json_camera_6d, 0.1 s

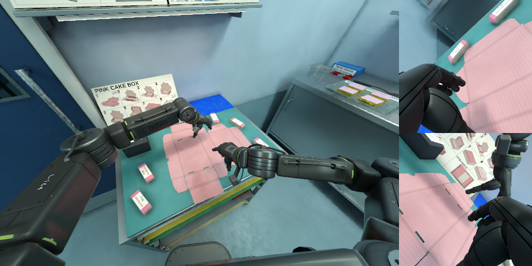R 86 105 534, -7 52 85, -57 -72 40, 60, tips 13 -11 103, 13 89 104, 5 36 62, -8 34 56, -18 32 50. L 15 -6 658, -5 65 76, -80 43 -42, 81, tips 13 10 103, 18 -89 104, 3 -90 105, -11 -90 102, -24 -88 86. Base. Head -5 46. Camera 1451, 0 -69 -72
{"right": {"position": [0.086, 0.105, 0.534], "rotation": [-0.822, 0.452, -0.347, -0.565, -0.723, 0.397], "gripper": 0.060, "thumb": [0.013, -0.011, 0.103], "index": [0.013, 0.089, 0.104], "middle": [0.005, 0.036, 0.062], "ring": [-0.008, 0.034, 0.056], "little": [-0.018, 0.032, 0.050]}, "left": {"position": [0.015, -0.006, 0.658], "rotation": [0.601, 0.622, -0.502, -0.798, 0.431, -0.421], "gripper": 0.081, "thumb": [0.013, 0.010, 0.103], "index": [0.018, -0.089, 0.104], "middle": [0.003, -0.090, 0.105], "ring": [-0.011, -0.090, 0.102], "little": [-0.024, -0.088, 0.086]}, "base": [0.000, 0.000, 0.000], "head": [-0.089, 0.804]}

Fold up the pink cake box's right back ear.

{"right": {"position": [0.094, 0.125, 0.534], "rotation": [-0.864, 0.363, -0.348, -0.499, -0.706, 0.502], "gripper": 0.061, "thumb": [0.013, -0.010, 0.103], "index": [0.013, 0.089, 0.104], "middle": [0.005, 0.036, 0.063], "ring": [-0.008, 0.034, 0.056], "little": [-0.018, 0.032, 0.050]}, "left": {"position": [0.015, -0.006, 0.658], "rotation": [0.601, 0.622, -0.502, -0.798, 0.431, -0.421], "gripper": 0.081, "thumb": [0.013, 0.010, 0.103], "index": [0.018, -0.089, 0.104], "middle": [0.003, -0.090, 0.105], "ring": [-0.011, -0.090, 0.102], "little": [-0.024, -0.088, 0.086]}, "base": [0.000, 0.000, 0.000], "head": [-0.092, 0.803]}
